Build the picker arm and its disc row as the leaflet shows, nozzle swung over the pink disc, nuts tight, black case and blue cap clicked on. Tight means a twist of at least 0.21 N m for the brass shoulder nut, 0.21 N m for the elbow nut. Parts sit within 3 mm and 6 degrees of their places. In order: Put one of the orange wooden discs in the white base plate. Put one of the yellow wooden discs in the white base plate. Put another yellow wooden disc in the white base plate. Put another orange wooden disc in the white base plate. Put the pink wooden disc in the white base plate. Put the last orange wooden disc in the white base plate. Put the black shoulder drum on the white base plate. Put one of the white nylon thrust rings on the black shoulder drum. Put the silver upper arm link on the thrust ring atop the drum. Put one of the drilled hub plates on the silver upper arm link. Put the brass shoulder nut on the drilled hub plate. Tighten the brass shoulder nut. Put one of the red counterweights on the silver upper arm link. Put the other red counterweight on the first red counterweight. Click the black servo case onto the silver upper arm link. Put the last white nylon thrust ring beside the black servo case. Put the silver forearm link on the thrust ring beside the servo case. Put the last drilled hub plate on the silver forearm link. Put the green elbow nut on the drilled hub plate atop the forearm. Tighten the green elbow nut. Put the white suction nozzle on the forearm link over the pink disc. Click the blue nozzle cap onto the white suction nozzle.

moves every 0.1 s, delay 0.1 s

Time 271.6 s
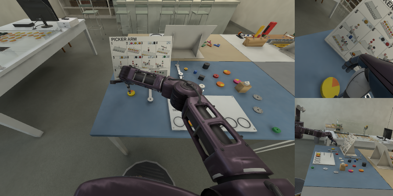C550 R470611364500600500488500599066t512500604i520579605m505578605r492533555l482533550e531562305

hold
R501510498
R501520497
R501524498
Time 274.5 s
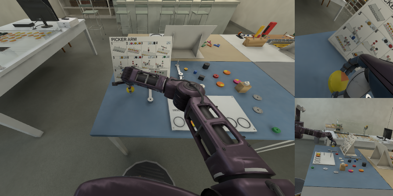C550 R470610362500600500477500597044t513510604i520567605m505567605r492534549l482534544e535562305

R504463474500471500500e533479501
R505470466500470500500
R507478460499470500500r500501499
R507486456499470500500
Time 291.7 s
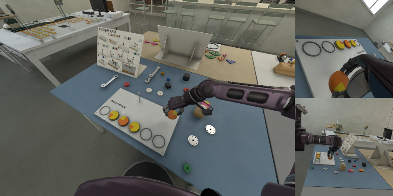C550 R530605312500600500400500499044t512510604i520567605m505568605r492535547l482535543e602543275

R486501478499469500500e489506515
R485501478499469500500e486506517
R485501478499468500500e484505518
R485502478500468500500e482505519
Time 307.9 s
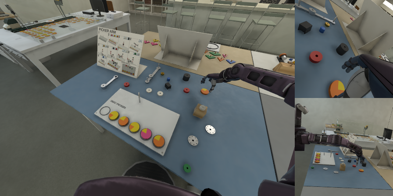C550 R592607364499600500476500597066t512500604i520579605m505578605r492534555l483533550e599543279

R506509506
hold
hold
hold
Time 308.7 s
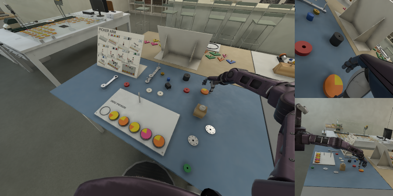C550 R598616369500600500489500599066t512500604i520579605m505578605r492534555l483533550e596549283

R498514499
R498508499i500495500m500495500
R499504499t500505500i500495500m500495500
Rt500505500i500495500m500495500
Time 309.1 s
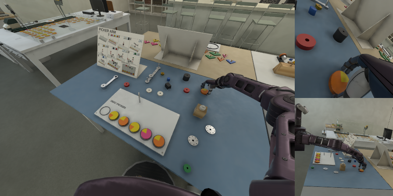C550 R598622369500600500489500599055t512506604i520573605m505573605r492534555l483533550e595554284

Rt500505500i500495500m500495500
Rt500505500i500495500m500495500
Rt500499500i500495500m501500500
Rt500504500i499499500m500498499
Rt501512499i499496500m500495499r500500498l500500499
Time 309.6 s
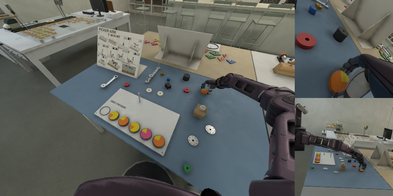C550 R598622369500600500489500599047t512509604i520568605m505569606r492534555l483533550e594554284

Rt501520497i499494499m500492498l500500498
R499496499t501520497i499492499m500491498r500500497
R499493499i499490499m500490498l500500498
R499488499m500489498r500500498l500500498
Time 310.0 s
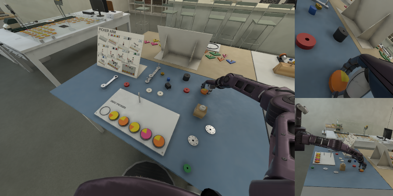C550 R598622369500600500489500599045t513511604i520568605m505568605r492533554l482533548e595554284

R499485500r500500498
R498488500t501519497r500500498l500500498
R498494499
Rm500490498r500500498l500501498
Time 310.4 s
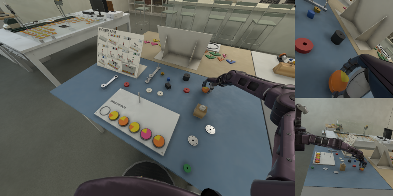C550 R598617369500600500489500599044t513510604i520568605m505568605r492533551l482533546e595551283

hold
hold
R497486499r499501499l500501498
R493472497e504478495
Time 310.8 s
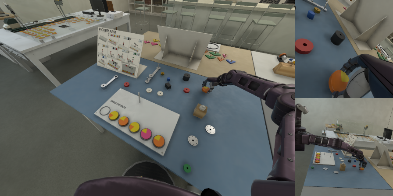C550 R598617369500600500489500599044t513510604i520568605m505568605r492533549l482534544e595551283

R483461494e507471491
R472459489499499500500e508471487
R461462486r500501499e507473487
R454469484500498500500e506479488
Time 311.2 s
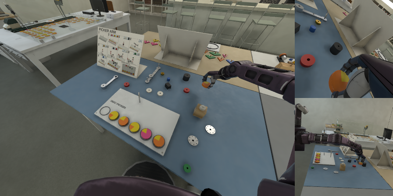C550 R590602366500600500488500599044t513510604i520568605m505568605r491534548l482535543e598541280

R449477483e503482491
R447482482500498500500e498481496
R445487481
R445490481499498501500
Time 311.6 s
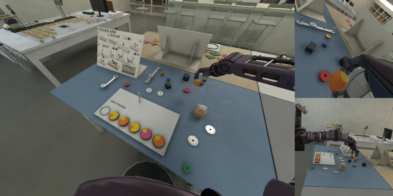C550 R570593359501600501486500599044t513510604i520568605m505568605r492535547l482535542e599532276

R445493480499498501500
R444495480
R445497481500498500500e483488513
R444499481
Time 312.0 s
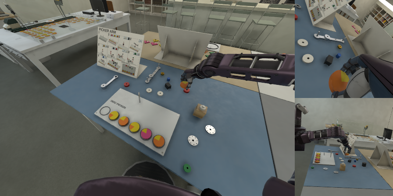C550 R551591352500600500484500599044t513510604i520568605m505568605r492535547l482535542e595526279

R444500481500498500500
R444500481
R445500481499498501500e471493520
R445500480499498501500
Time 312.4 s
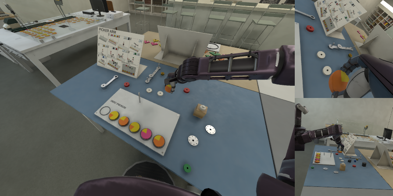C550 R526591343500600500482500598044t513510604i520568605m505568605r492535547l482535542e586523286

R445500481500498500500
R444501480500498500500
R444502481500498500500e457497519
R445503481500498500500e453498517
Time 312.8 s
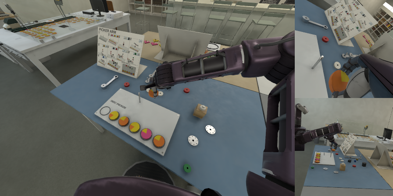C550 R506591336500600500479500598044t513510604i520568605m505568605r492535547l482535542e572521294

R445504481500498500500t500519497r500501499e452500515
R446505481e452502512
R449507482500498501500e454506510
R455509484e463520511
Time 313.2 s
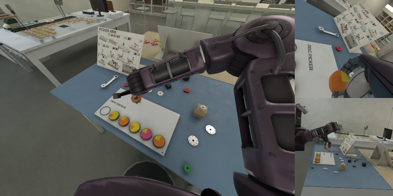C550 R482593327500600500477500597044t512511604i520568605m505568605r492536547l482535542e552521300

R466512488e476531512
R478513492e486532510
R490509496
hold
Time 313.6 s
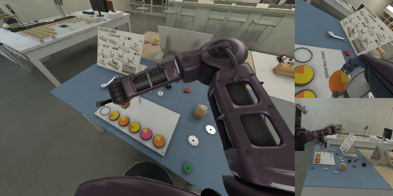C550 R470598323500600499476501597044t512511604i520568605m505568605r492536547l482535542e541531304

hold
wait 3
R500500500
hold
hold
